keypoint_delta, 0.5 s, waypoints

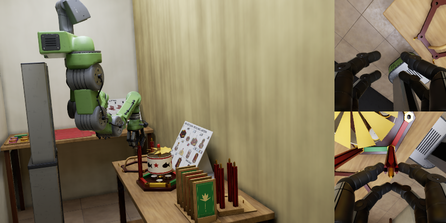R -191 433 1778, 0 100 0, -61 0 -80, 19, tips 19 -15 147, 18 19 147, -18 8 146, -18 -5 146. L -433 442 2121, 0 100 -1, 89 0 -46, 30, tips 18 23 147, 18 -23 147, -18 -23 147, -18 23 147. Base. Camera 642, -1 14 99, 100 6 0

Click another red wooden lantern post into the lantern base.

R500495500498499496504499503t500501500i500499500m500499500r500500500 L500500500504500498496500502t500500500i500500500m500500500r500500500 B500500500
